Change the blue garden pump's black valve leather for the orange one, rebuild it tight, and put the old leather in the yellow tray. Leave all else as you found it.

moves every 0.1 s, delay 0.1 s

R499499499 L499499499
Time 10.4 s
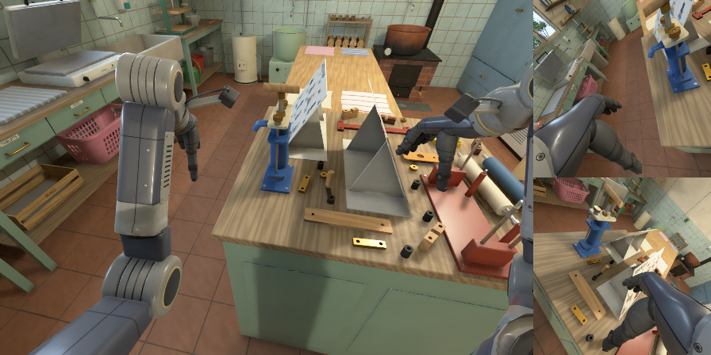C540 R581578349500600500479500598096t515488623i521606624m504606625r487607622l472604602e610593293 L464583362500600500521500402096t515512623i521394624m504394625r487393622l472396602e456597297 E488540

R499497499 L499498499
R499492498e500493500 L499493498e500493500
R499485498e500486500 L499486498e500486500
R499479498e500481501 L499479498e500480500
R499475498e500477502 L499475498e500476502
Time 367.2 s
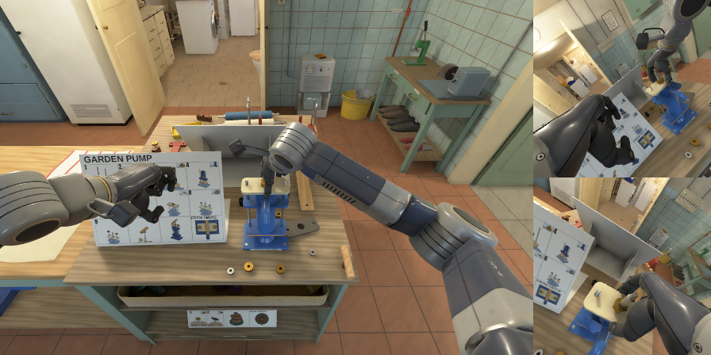C543 R504618368484599498499502600052t514513624i524579625m506579625r490543556l478542551e581590308 L453599336518595525475529408020t517477606i517428608m506457574r490460566l479461560e378552245 E500543

R502503499
hold
hold
R501501499t501521497i499490499m500490498
Rt500500501i499500500m500499500
Rt500499500i500502500m500501500
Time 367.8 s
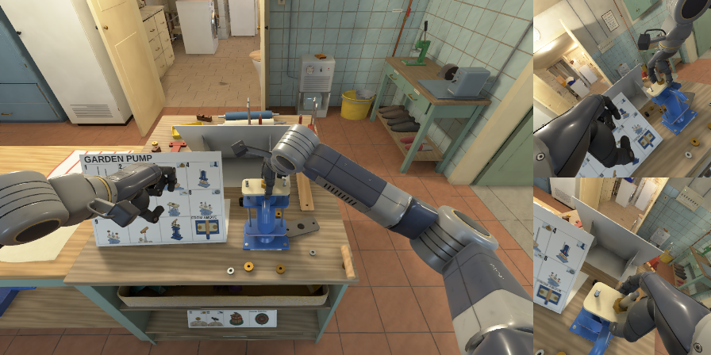C543 R504620369482598498499502600052t514512624i524579625m506579625r490543556l478542551e581591307 L453599336518595525475529408020t517477606i517428608m506457574r490460566l479461560e379552245 E500543

Rt500498500i500503500m500503500
Rt500498499i500504500m500504500
Rt500492499i500508500m500508500r500499502l500499501
Rt501489499i500512500m500512500r500497503l501497503
Rt501492500i500508500m500508500r500498506l501498505
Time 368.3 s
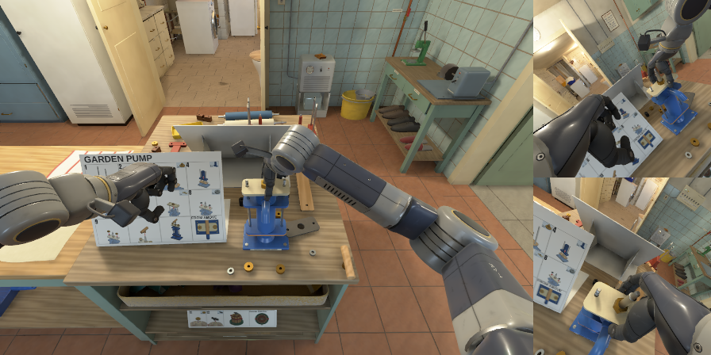C543 R504620369482598497499503600062t514507624i524584625m506584625r490543556l478541551e581591307 L453599336518595525475529408020t517477606i517428608m506457574r490460566l479461560e378552245 E500543

Rt501497500r500499504
Rt501501501
R501493498r500500502l500500502
R502482498r500500502e501489504
R504474497t500501500i500499500m500499500r500500502l500500502e503485505
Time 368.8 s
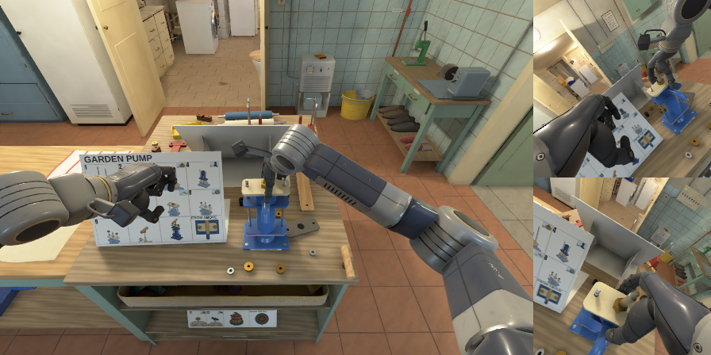C543 R504619369482598497499503600077t515501624i524592625m506592625r490541562l479539556e581591307 L453599336518595525475529408020t517477606i517428608m506457574r490460566l479461560e378552245 E500543

R509473495t500501500r500500502l500500502e505487503
R519478492t500504500i500495500m500495500r500500503l500500502e514493497
R533486489t500504500i500495500m500495500e525500489
R543493485t500510500i500495500m500495500e532506482
R546497483t500504500i500495500m500495500e535509477
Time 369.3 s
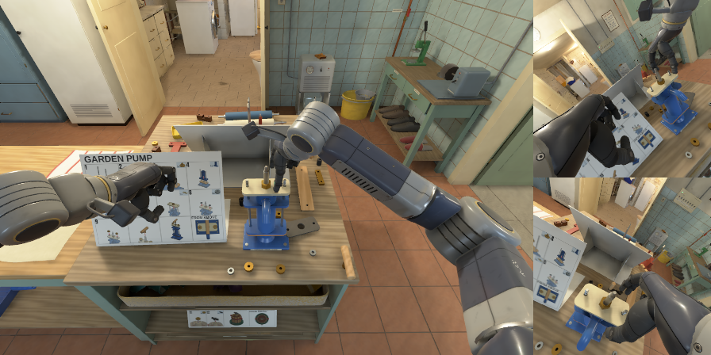C543 R513608366482598498499502600070t515504625i524588625m506588625r490541566l478539559e588586307 L453599336518595525475529408020t517477606i517428608m506457574r490460566l479461560e379552245 E500543

R545504482500499499500t500510500i500495500m500495500e533512474
R545513483500497498500t500503500i500495500m500495500e531516469
R536526486501495496500t500503500i500495500m500495500e524519469
R523539492501493494500t499503500i500495500m500495500e514520474
R511547495501492492500e506520480
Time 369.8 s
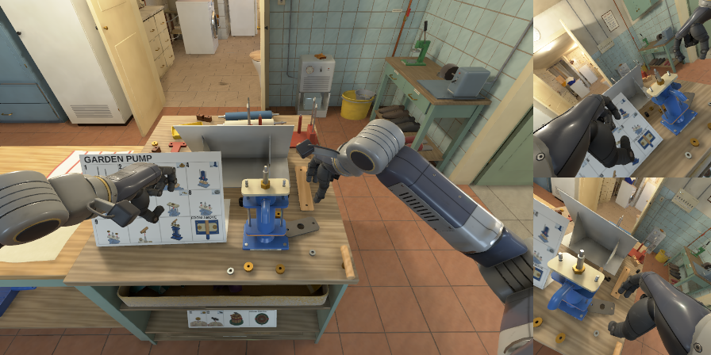C542 R536613358485599498495501600054t515513625i524581625m506581625r490541566l478539559e605594292 L453599336518595526475529408020t517477606i517428608m506457574r490460566l479461560e378552245 E500543

R504550494502492492500t500500499i500499500m500499500e502520482
R502551493502493493500t501508499i500496499m500496499r500500499l501500499e500520483
R503551493501494494500t500501500i500499500m500499500r500499500l501500500e498521482
R504551494501496496500t500507500i500496500m500497500r500500499e497521481
R505551495t500498501i500502501m500501501r500500501e496520481
